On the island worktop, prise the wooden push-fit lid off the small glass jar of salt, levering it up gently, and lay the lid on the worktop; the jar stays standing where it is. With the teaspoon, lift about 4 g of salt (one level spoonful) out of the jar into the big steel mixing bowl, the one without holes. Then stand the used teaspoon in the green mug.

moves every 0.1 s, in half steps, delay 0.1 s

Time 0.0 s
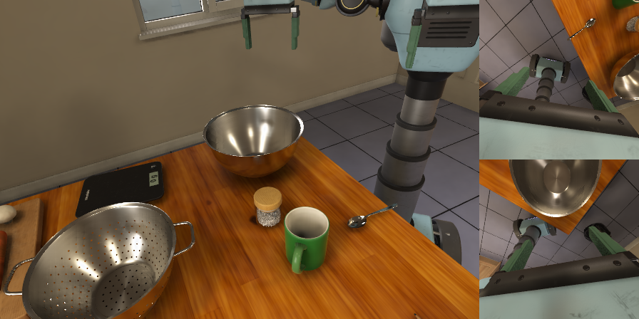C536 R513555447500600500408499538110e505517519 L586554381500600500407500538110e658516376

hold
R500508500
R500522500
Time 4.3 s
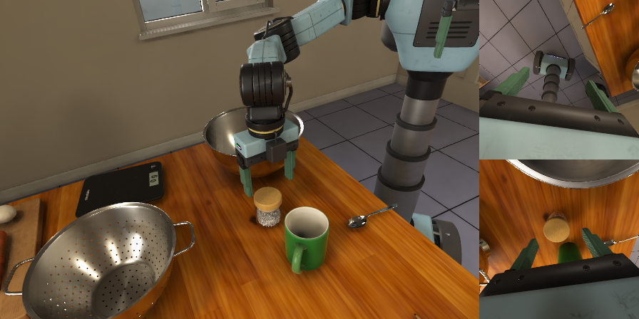C536 R503602368500600500590500543086e517551441 L603554390500600500407500538110e674512372

hold
hold
R497510499500500500503
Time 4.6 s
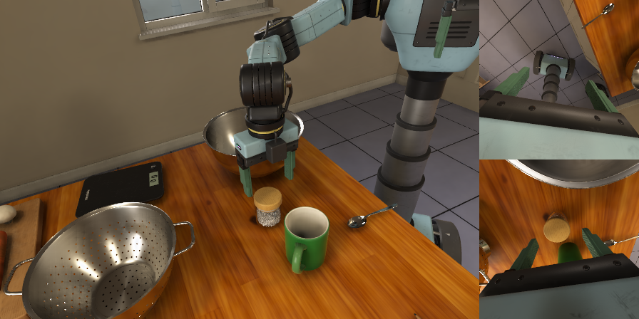C536 R503602368500600500590500543086e517551441 L603554390500600500407500538110e674512372

R494522496
R494534496500500500497
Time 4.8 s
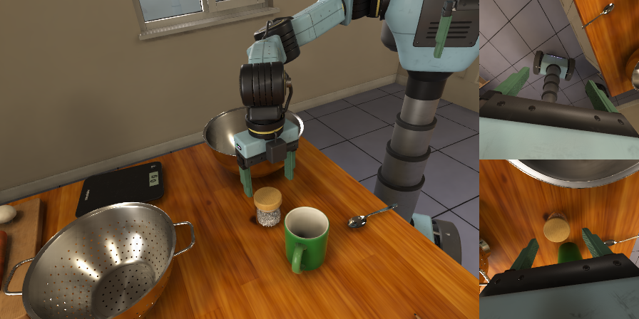C536 R502602368500600500590500543087e517552441 L603554390500600500407500538110e674512372

R497536497
R497530499
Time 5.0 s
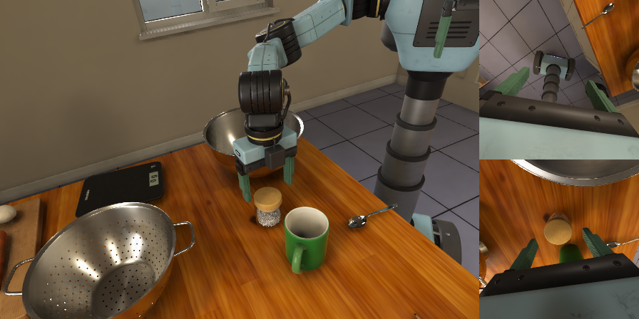C536 R502605367500600500590500543087e518553440 L603554390500600500407500538110e674512372

R500520500
hold
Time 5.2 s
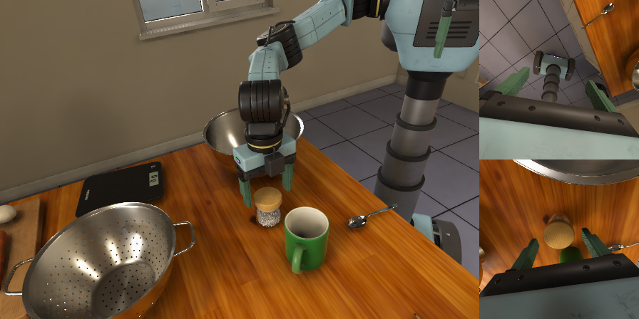C536 R501609367500600500590500543084e518554440 L603554390500600500407500538110e674512372

hold
R499500498
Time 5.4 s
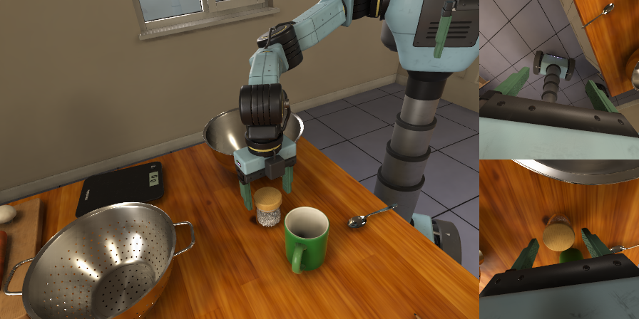C536 R502611367500600500590500543084e518555440 L603554390500600500407500538110e674512372

hold
hold
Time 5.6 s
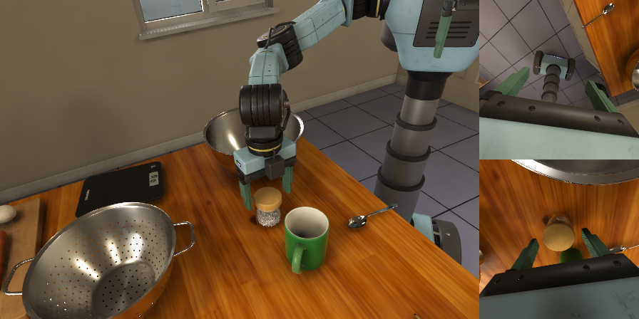C536 R501611367500600500590500543084e519555440 L603554390500600500407500538110e674512372

R500500500500500500460
R500500500500500500460
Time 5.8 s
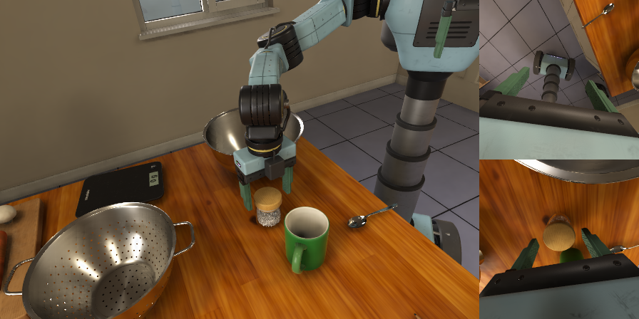C536 R501611367500600500590500543084e519555440 L603554390500600500407500538110e674512372

R500500500500500500460
R500500500500500500460
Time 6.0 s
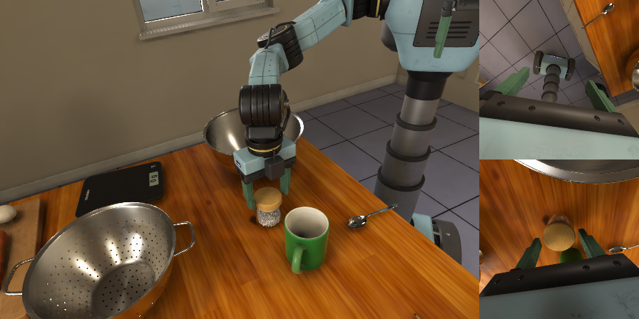C536 R501611367500600500590500543065e519555440 L603554390500600500407500538110e674512372

R500500500500500500490
R500500500500500500490
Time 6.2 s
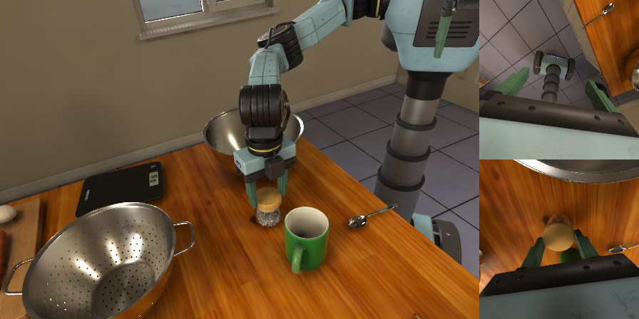C536 R501611367500600500590500543058e519555440 L603554390500600500407500538110e674512372

R500500500500500500490
R500502500
R500504500
R500506500502500495500
R503506501505500491500
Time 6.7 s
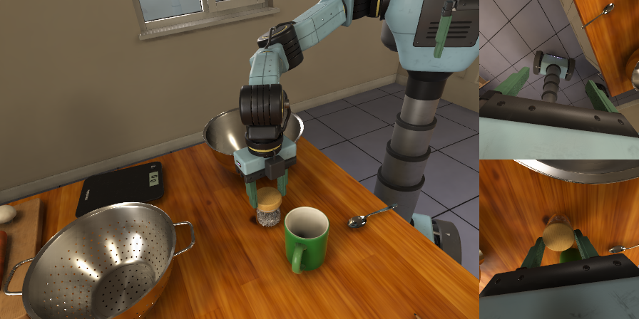C536 R501611367500600500590500543058e519555440 L603554390500600500407500538110e674512372

R503508501506500489500
R505508502508500488500
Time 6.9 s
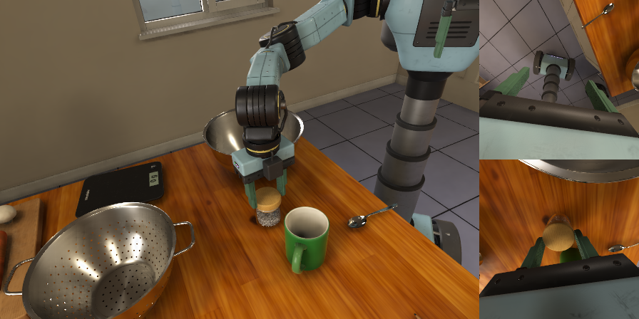C536 R501611367503600501590497543058e520554438 L603554390500600500407500538110e674512372

R506506504507500486500
R509504505507498486500
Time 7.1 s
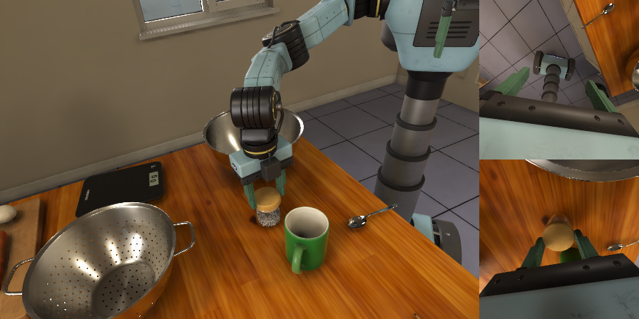C536 R501611367506600503590494543058e522554436 L603554390500600500407500538110e674512372

R509504505506498489500
hold
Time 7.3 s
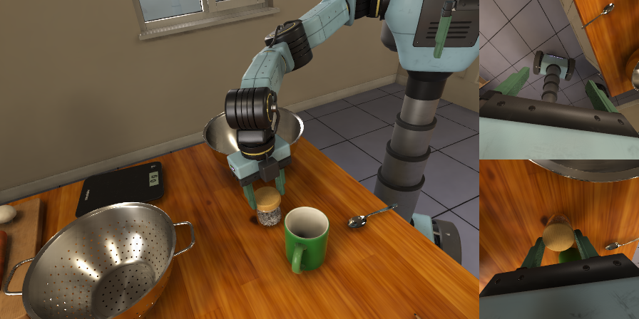C536 R501610367509600504590491543058e523553434 L603554390500600500407500538110e674512372

hold
hold
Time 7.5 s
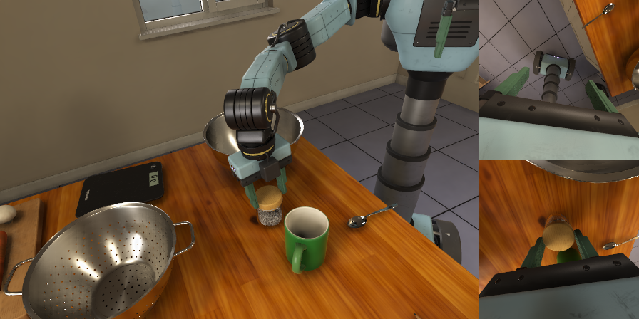C536 R502610367511599505589488543058e524552433 L603554390500600500407500538110e674512372

hold
hold
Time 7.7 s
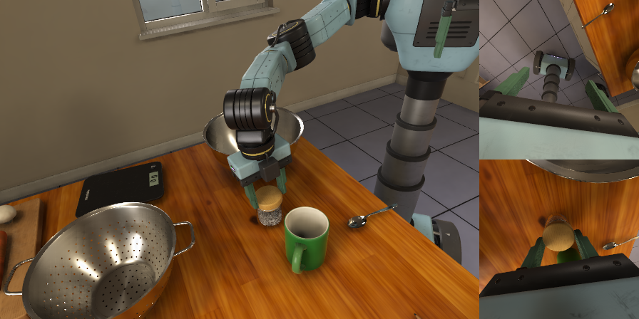C536 R502610367511599505589488543058e524552433 L603554390500600500407500538110e674512372

hold
hold
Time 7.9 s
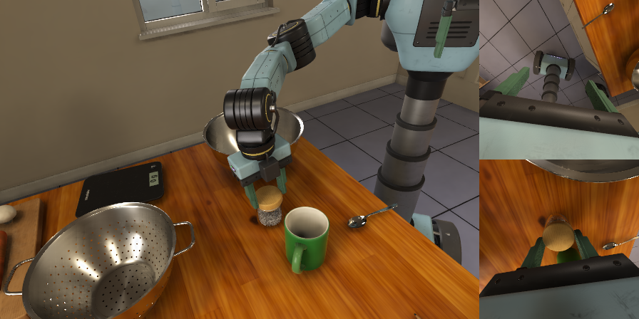C536 R502610367511599505589488543058e525552433 L603554390500600500407500538110e674512372

R498502501504500494500
R498498501505500491500
